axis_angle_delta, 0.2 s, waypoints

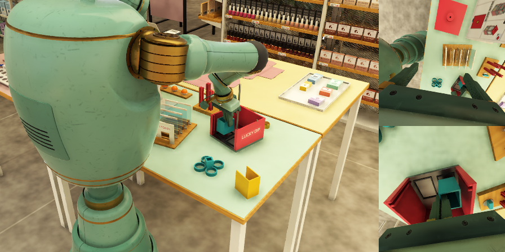R 536 -118 76, 25 -6 -97, 23 97 0, 2. L 318 120 327, 0 0 -100, 100 0 0, 110. Base. Camera -552 -787 831, 67 53 -52, 62 -78 0

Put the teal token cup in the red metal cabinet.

right position: 0.1 0.0 -1.0; rotation: 0.52 -0.14 -0.84 0.5; gripper: 0.0
left position: 0.0 0.0 0.0
base: 0.0 0.0 0.0
